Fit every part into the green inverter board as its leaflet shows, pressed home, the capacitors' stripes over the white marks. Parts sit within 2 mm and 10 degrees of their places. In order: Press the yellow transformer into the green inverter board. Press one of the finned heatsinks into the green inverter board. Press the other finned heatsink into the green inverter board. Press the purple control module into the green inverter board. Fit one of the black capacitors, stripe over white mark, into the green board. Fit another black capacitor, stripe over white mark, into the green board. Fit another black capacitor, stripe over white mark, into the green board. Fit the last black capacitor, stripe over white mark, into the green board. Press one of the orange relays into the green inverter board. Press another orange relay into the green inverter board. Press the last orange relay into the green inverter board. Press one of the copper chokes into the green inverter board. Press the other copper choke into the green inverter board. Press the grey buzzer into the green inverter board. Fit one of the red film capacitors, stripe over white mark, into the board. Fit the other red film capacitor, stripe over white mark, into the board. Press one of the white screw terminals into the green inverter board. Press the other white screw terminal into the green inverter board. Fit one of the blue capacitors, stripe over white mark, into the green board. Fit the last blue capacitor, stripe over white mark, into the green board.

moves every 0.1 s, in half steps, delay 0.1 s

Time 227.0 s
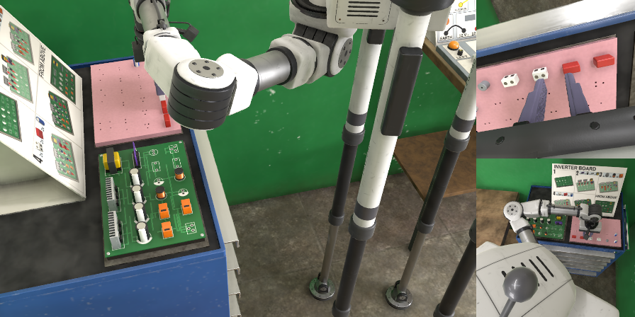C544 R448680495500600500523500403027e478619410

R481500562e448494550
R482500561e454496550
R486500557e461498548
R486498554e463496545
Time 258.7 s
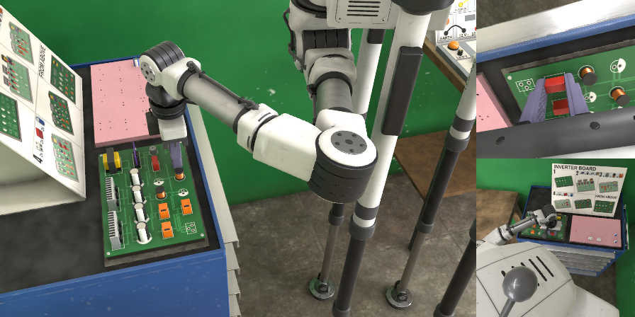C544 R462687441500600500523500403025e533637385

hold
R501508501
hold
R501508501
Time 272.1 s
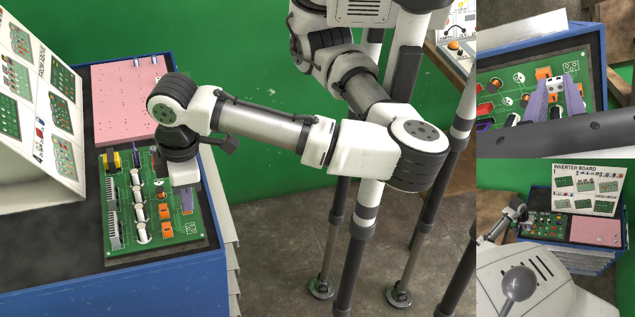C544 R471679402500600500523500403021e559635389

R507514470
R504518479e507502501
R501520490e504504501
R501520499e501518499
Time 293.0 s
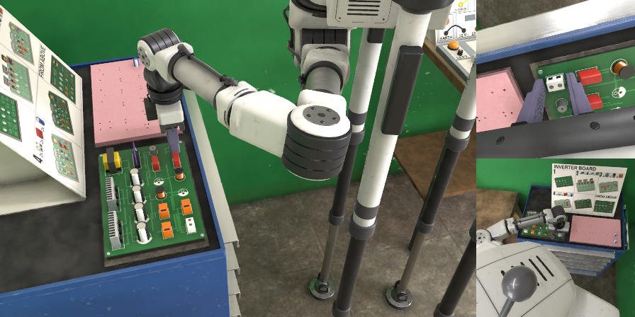C544 R459687452500600499523499403030e523626387

R500480503
R497474503
R497470509
R496470516
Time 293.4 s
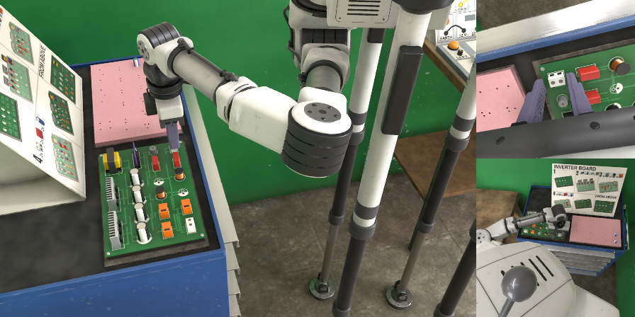C544 R459683452500600499523500403030e522624388

R490476527
R483484534500500500503
R479492544e449484514
R479498550e445484519
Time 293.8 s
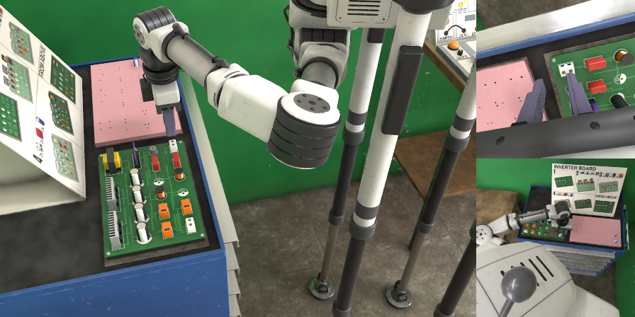C544 R457678458500600499523499403030e514621390

R481502557e439486522
R481502560500500500497e434490524
R476500564e429488529
R472498565501500501492e429488534
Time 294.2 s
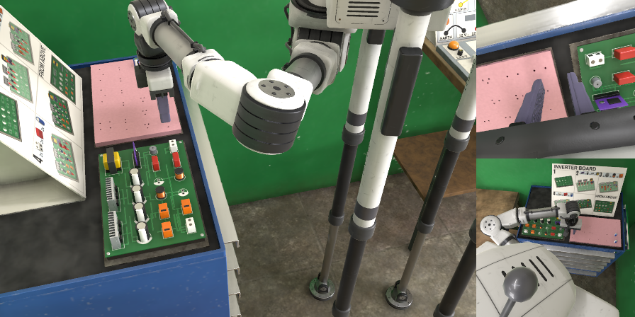C544 R453678470500600499523499403033e500618396

R468498569e425488541
R464500574e421490549
R464502577e421492554
R466502579e427494557
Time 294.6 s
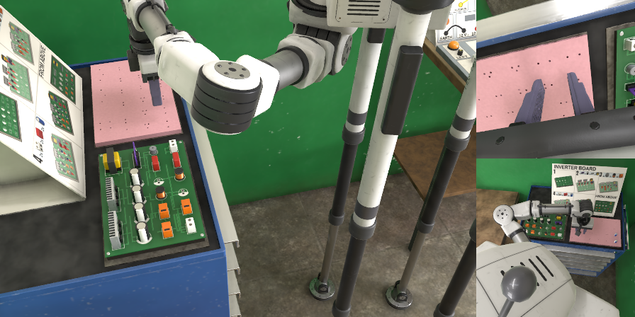C544 R446678485500600499524499403033e484616406

R468498578e432494560
R469496574e440494558
R472498568e445496555
R476500564e452498554
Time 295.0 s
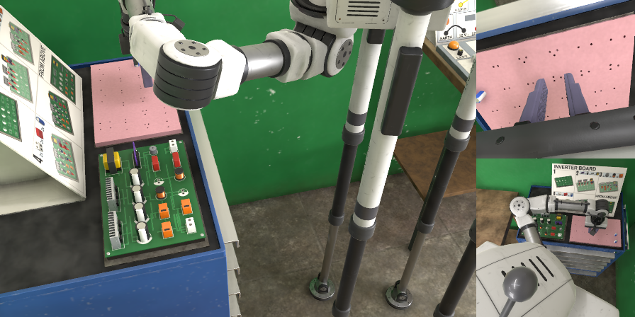C544 R440678501500600499524500403025e471615418

R479500561e456498553
R479498558e462498550
R479498555e466500548
R480500551e471502547
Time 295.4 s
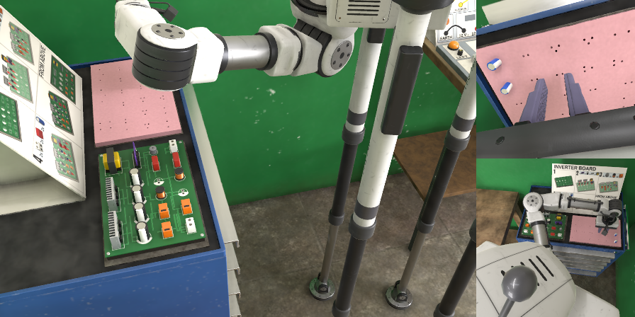C544 R435678513500600500524500403025e463614429

R479500547e473502544
R478500545e475502543
R479500544e476502541
R482504544e479504541
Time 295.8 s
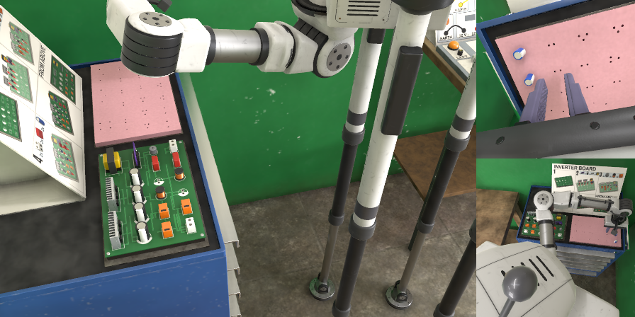C544 R431678523500600500523500403025e458615438

R485510538e482506535
R487516530
R492522520
R496528513
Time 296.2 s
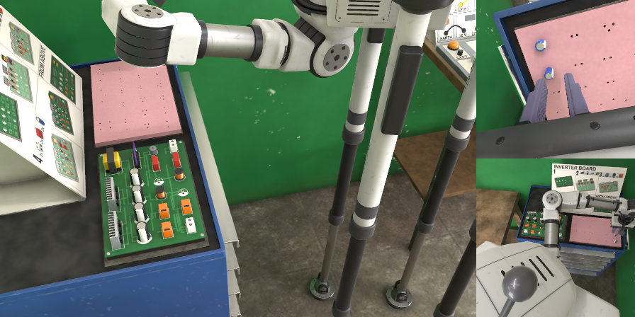C544 R428680531500600500524500403025e454617445

R499528504
R499524501
R501520501
R501518501
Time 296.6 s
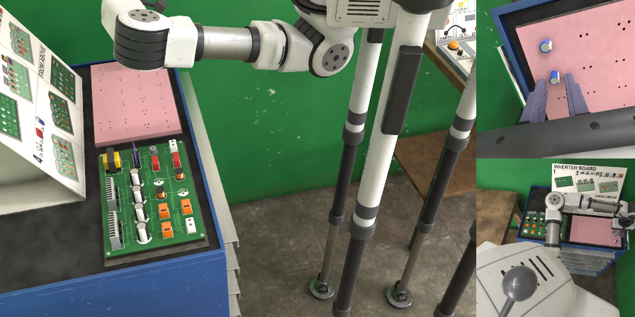C544 R428685532500600500524500403025e453620445

R501514501
R500512500
hold
hold
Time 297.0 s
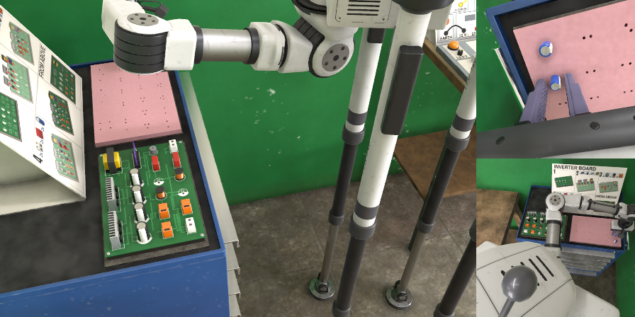C544 R428688532500600500523500403025e453621445

hold
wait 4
R500504500
hold
hold
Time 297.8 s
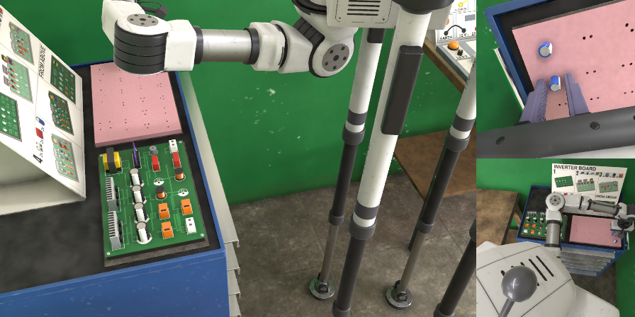C544 R428689532500600500524500403025e453621445

hold
R500500500500500500475
hold
hold
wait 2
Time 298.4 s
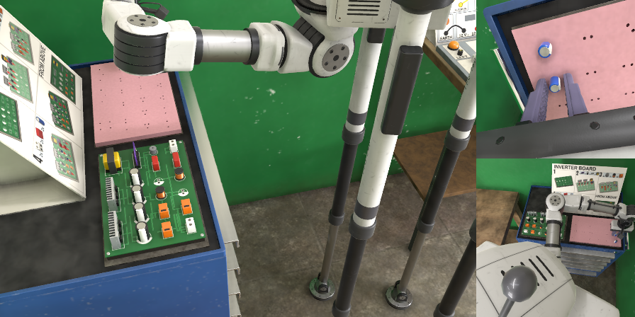C544 R428689532500600500524500403014e453621445

hold
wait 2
R500494500
R500486500e503488500
R500478500e504484501
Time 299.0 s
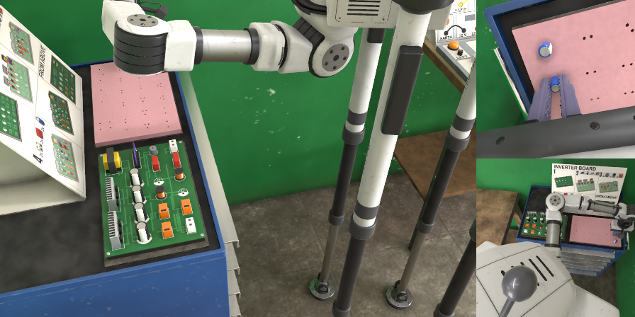C544 R428688532500600500523500403013e453620445

R500474500e504484501
R499470499e504486499
R500464494e506484497
R504466484e511484486
